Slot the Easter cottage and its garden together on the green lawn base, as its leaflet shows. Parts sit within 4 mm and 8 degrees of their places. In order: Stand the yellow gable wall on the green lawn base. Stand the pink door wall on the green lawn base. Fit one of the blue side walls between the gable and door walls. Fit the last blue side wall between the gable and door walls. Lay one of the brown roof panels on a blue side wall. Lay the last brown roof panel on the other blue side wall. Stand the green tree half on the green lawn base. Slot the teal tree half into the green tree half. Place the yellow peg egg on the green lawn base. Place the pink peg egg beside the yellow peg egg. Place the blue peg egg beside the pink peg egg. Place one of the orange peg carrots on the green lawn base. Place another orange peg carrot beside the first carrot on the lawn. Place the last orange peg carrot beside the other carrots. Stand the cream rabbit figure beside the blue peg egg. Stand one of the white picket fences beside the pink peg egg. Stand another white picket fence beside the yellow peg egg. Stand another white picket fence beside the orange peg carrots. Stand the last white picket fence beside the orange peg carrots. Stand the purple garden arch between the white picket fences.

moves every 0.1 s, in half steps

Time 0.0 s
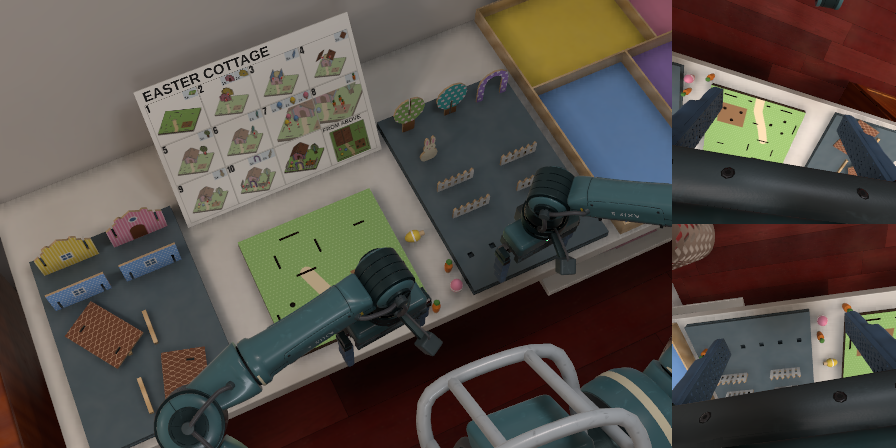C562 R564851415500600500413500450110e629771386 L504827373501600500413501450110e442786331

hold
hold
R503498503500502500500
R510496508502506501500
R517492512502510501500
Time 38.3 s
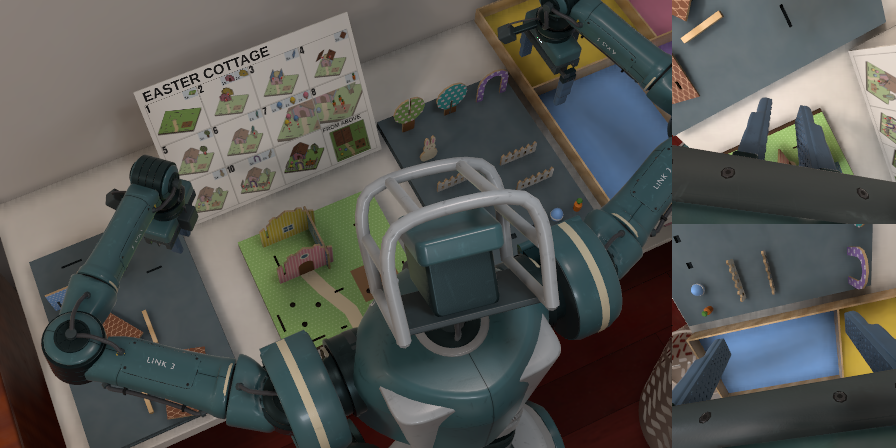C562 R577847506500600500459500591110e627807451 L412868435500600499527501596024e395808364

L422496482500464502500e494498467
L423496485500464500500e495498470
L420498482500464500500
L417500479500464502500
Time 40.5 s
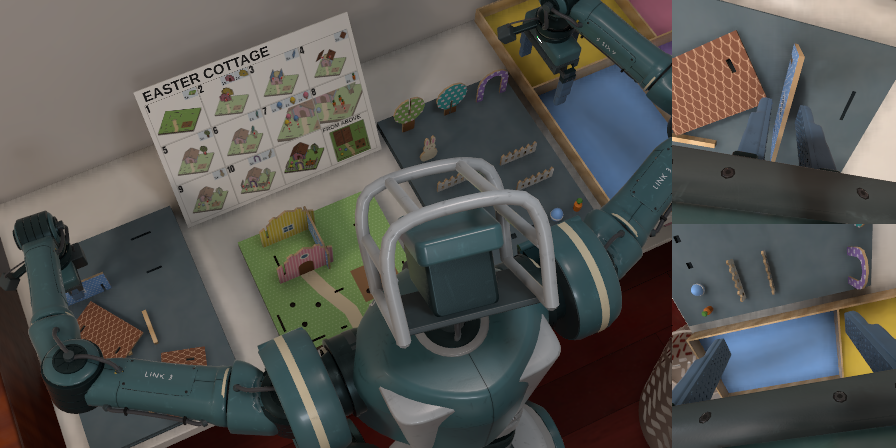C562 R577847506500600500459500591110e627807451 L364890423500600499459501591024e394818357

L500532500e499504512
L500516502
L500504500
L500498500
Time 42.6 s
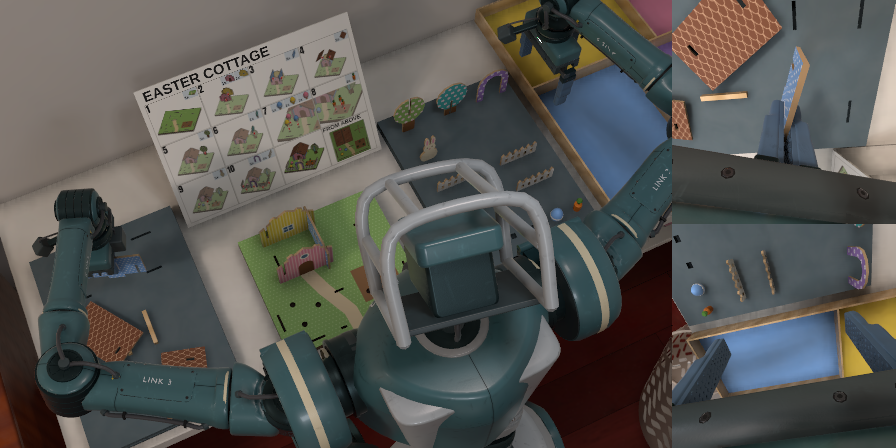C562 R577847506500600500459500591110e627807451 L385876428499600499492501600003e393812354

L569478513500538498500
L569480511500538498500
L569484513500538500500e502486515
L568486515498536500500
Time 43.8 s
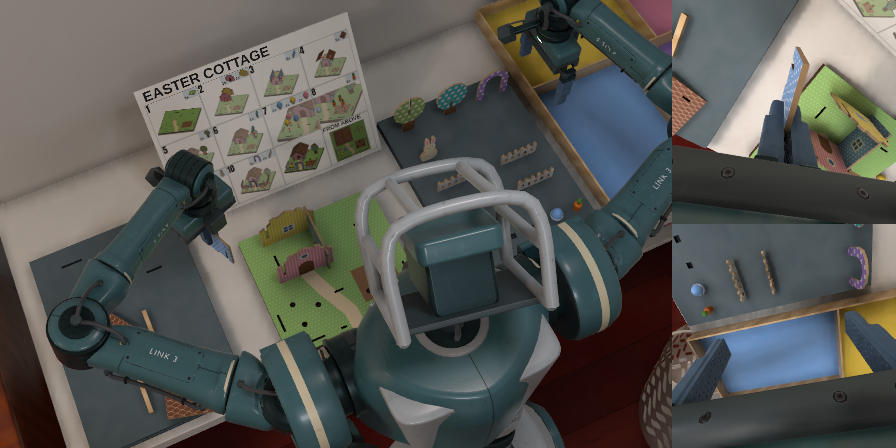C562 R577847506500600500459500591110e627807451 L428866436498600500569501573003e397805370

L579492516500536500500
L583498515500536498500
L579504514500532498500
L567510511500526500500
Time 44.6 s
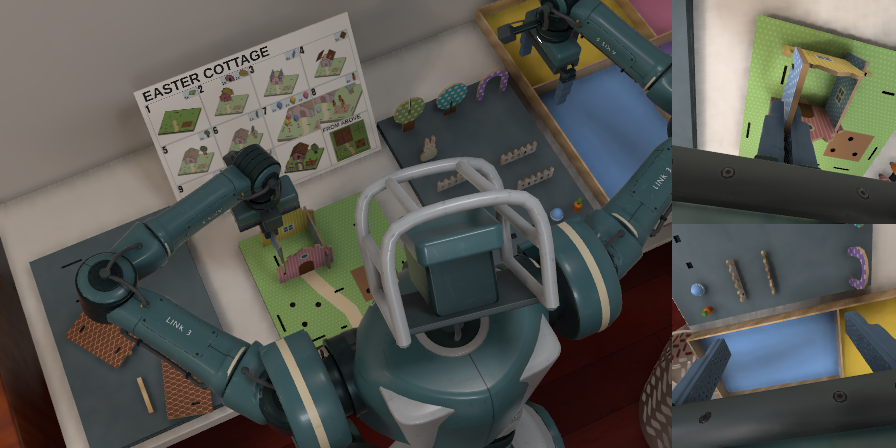C562 R577847506500600500459500591110e627807451 L454871442499600501591501542003e404807387

L500522498
L500506500
hold
hold
L496506501
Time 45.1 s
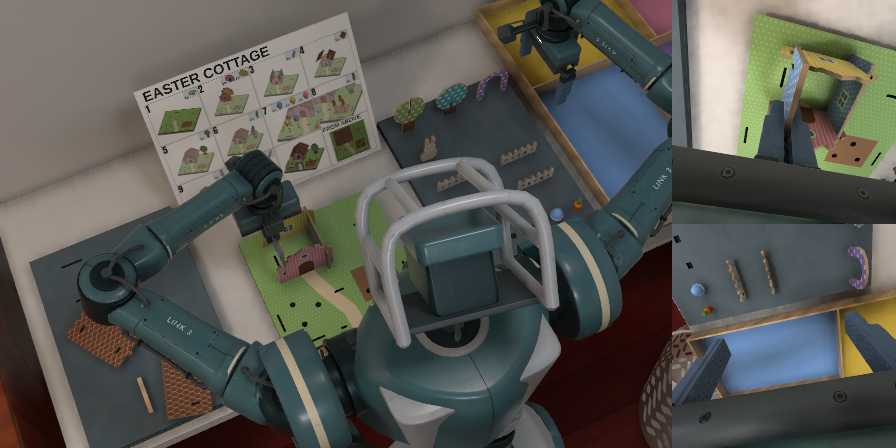C562 R577847506500600500459500591110e627807451 L454875441499600501591500542003e404809387

L494514500498502500500
L498512501
L503506503
L505504503
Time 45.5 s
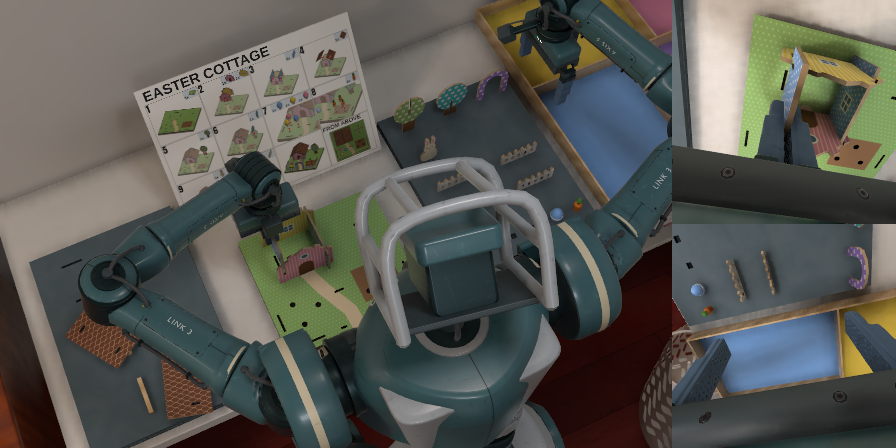C562 R577847506500600500459500591110e627807451 L454877442499600500591501541003e404810387

L506506501
L504514501e503500505
L502522499e501502502
L500526500
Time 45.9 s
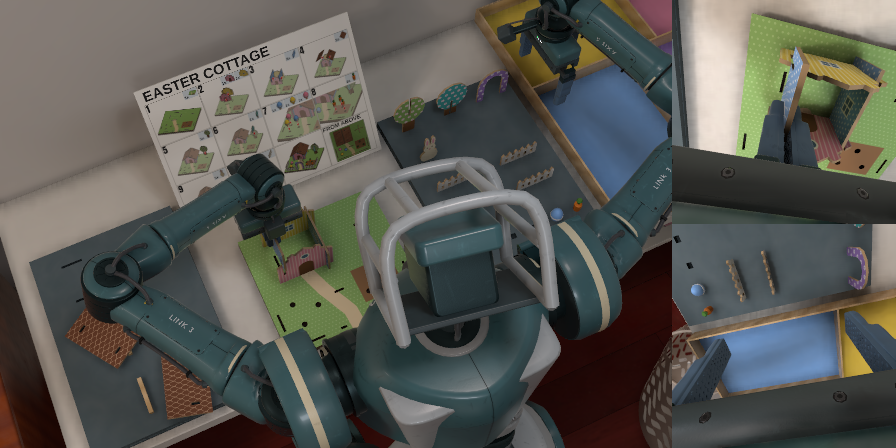C562 R577847506500600500459500591110e627807451 L454880442499600500591501541003e405810388

L500530500
L500530500
L500526500
L500518498
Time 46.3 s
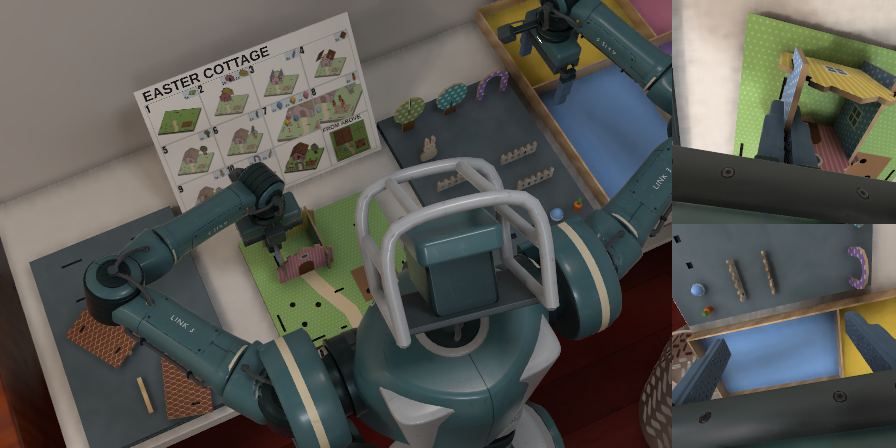C562 R577847506500600500459500591110e627807451 L454886442499600500591501541003e405813389

L503512497
L504506493
L504504491
L500506498
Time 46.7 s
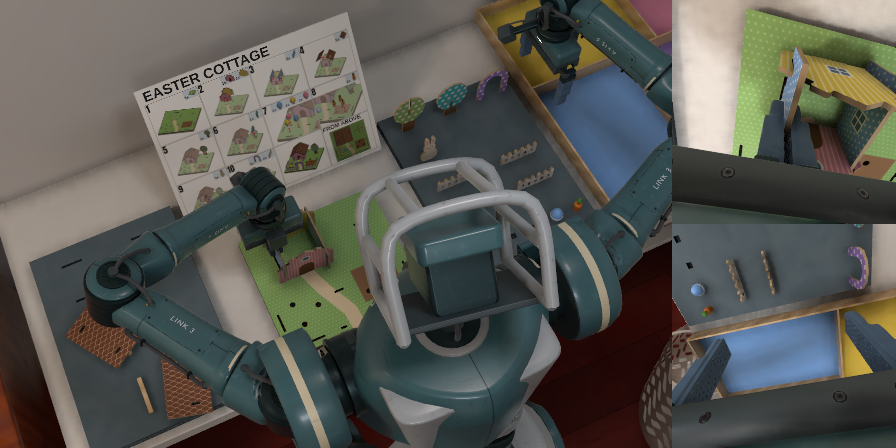C562 R577847506500600500459500591110e627807451 L454887441499600500591501541003e405814388

L497508503
L497504505
hold
hold
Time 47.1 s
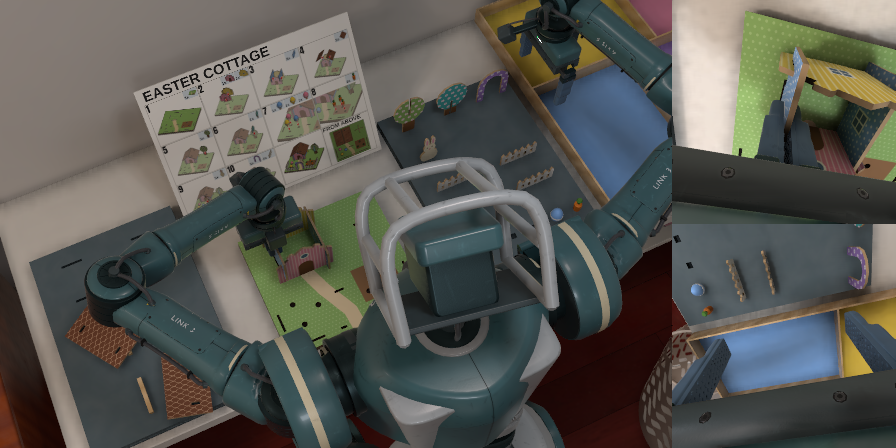C562 R577847506500600500459500591110e627807451 L454888441499600500591501541003e405814389

hold
L502512500
L504522501
L504524501
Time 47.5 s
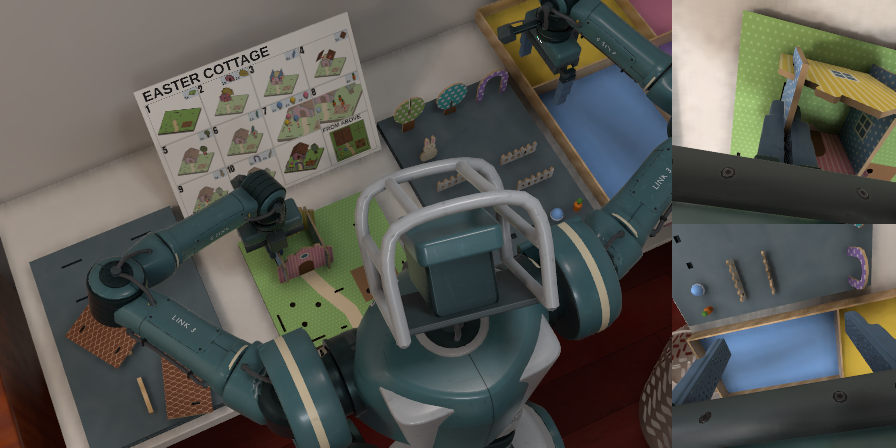C562 R577847506500600500459500591110e627807451 L454891441499600500591501541003e405816389

L504518501
L502508500
L498504500
L499508498
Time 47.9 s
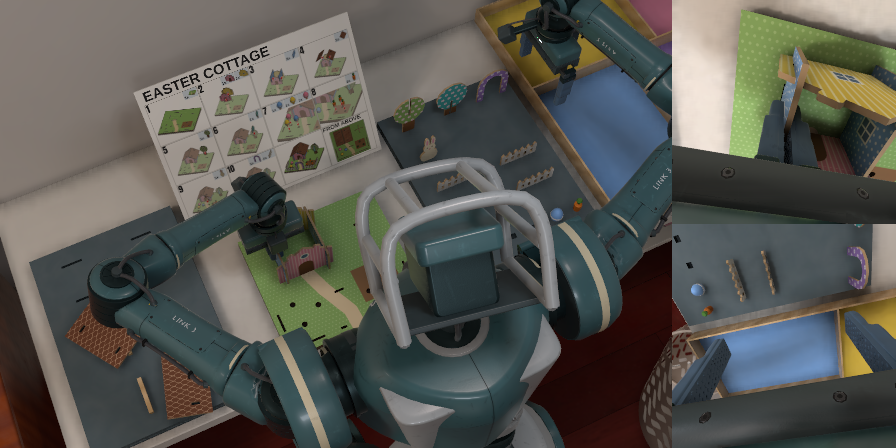C562 R577847505500600500459500591110e627807451 L454892441499600500591501541003e405816389

L499512498
L500518498
L502522499
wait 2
L500518498
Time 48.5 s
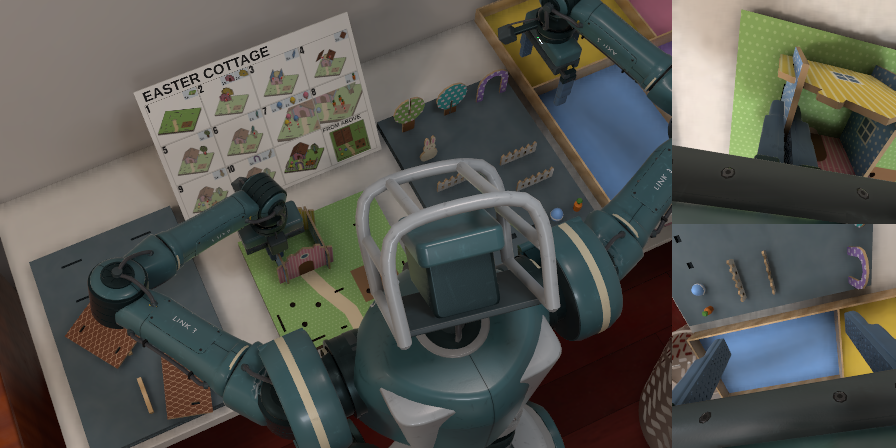C562 R577847505500600500459500591110e627807451 L454892441499600500591501541003e405817389

L500512500
L500506500
L500500500
L500496500
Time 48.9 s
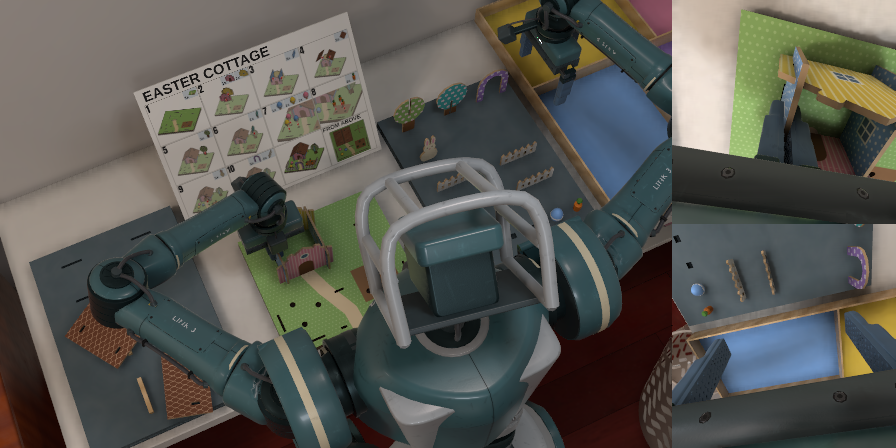C562 R577848506500600500459500591110e627807451 L454892441499600500591501541003e405817389

L498492501
hold
hold
hold
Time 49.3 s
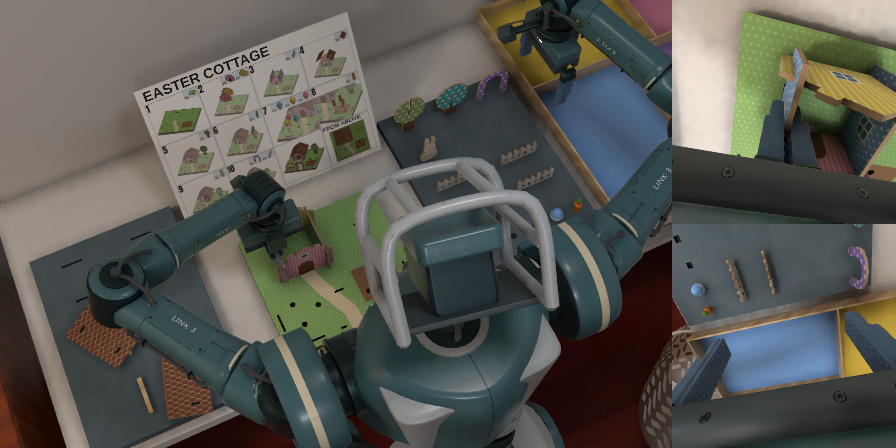C562 R577847506500600500459500591110e627807451 L454891442499600500591501541003e405816389

hold
L499506498
L499510498
L502508500
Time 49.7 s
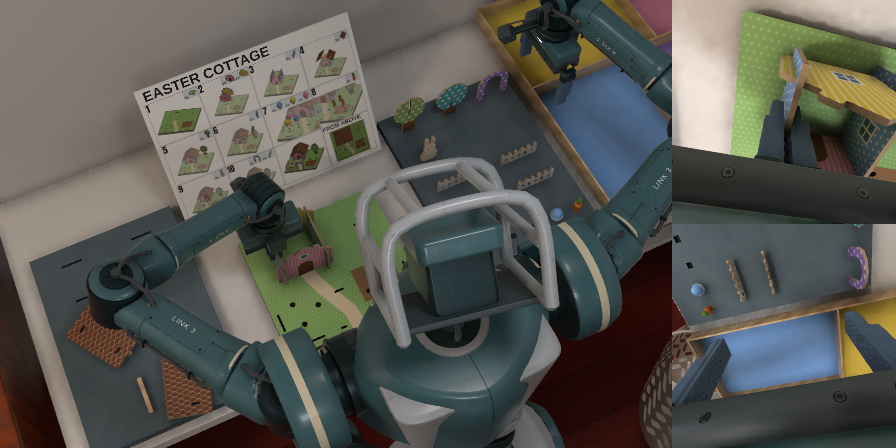C562 R577847506500600500459500591110e627807451 L454892441499600500591501541003e405817389

L505502503
L505502503
L506502501
L504504501
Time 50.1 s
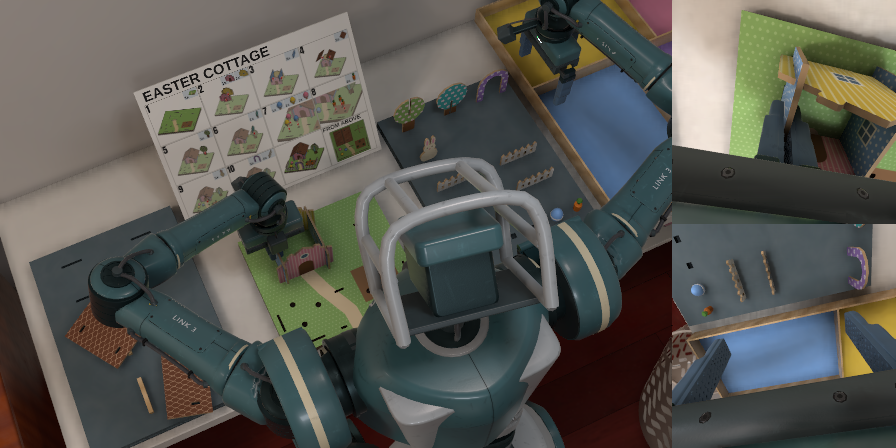C562 R577847506500600500459500591110e627807451 L454893442499600500591501541003e405817390

L500506500
hold
hold
hold
L502508500
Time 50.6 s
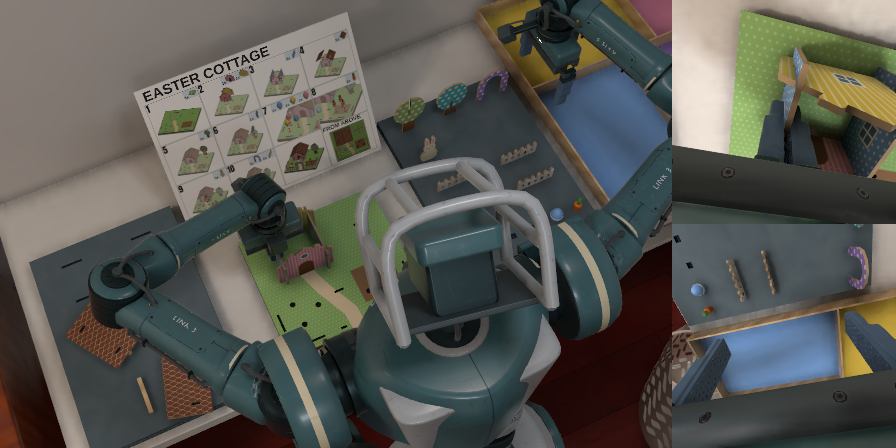C562 R577847506500600500459500591110e627807451 L454893441499600500591501541003e405817389

L502512500
L502510500
hold
hold
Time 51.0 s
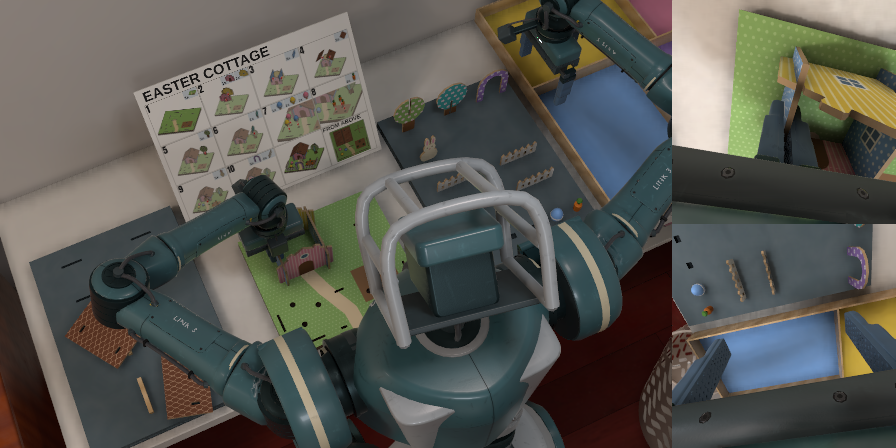C562 R577847505500600500459500591110e627807451 L454895441499600500591501541003e405818390

L502504500500500500515
hold
hold
hold
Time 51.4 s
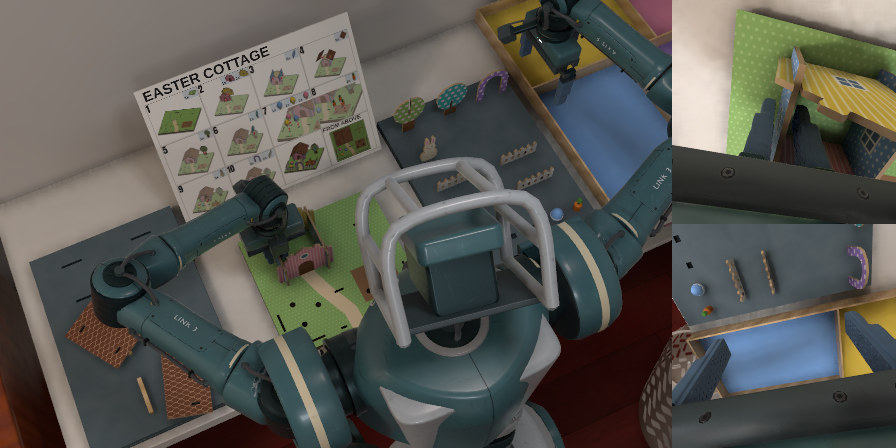C562 R577847506500600500459500591110e627807451 L454895442499600500591501541018e406818390

L500494500
L500476500
L498456500
L498440500e494464490
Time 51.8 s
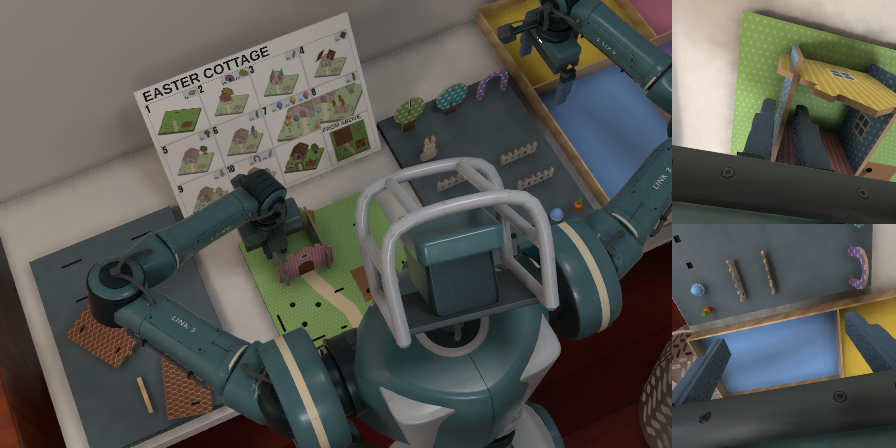C562 R577847506500600500459500591110e627807451 L454889442499600500591501541018e405816389

L497432495500500500540
L487432478500502500540
L475438459498506500540
L460452436498508500540
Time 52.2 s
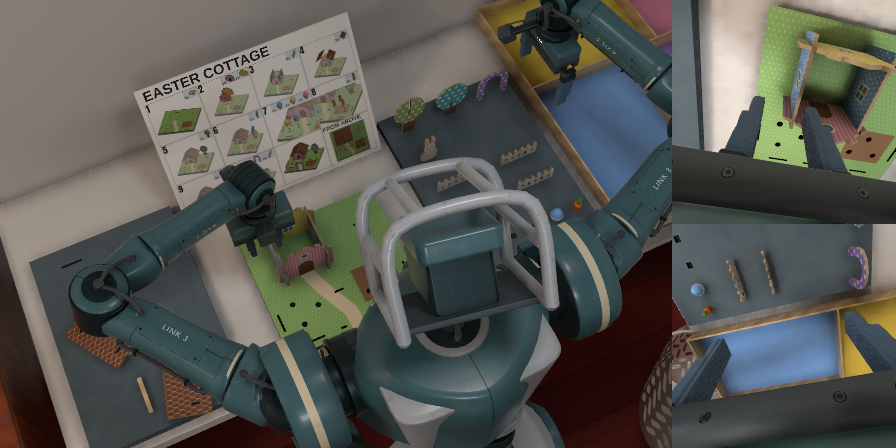C562 R577847506500600500459500591110e627807451 L450874435499600500592501539042e402808382

L448468421500508500540
L444482413500510500540
L442490411500512500540
L440498411498512500534
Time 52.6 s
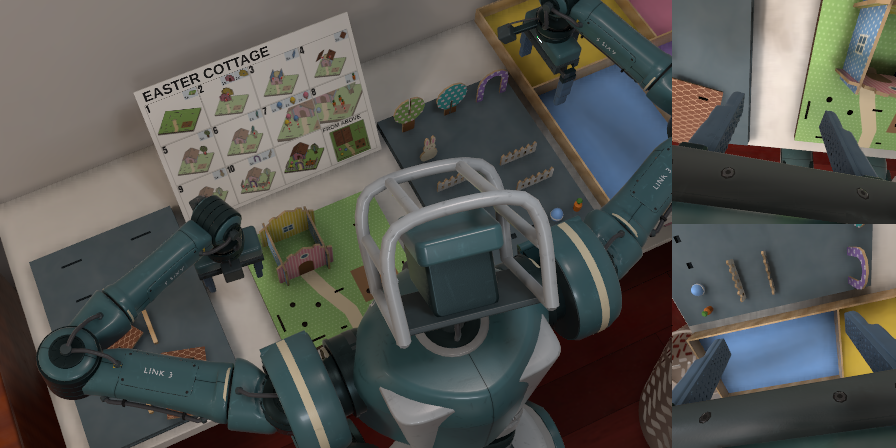C562 R577847506500600499459500591110e627807451 L438870416499600501595500531078e394809359

L440506411498512501500
L444514411500512502500
L448520411500510500500
L448526412500510500500
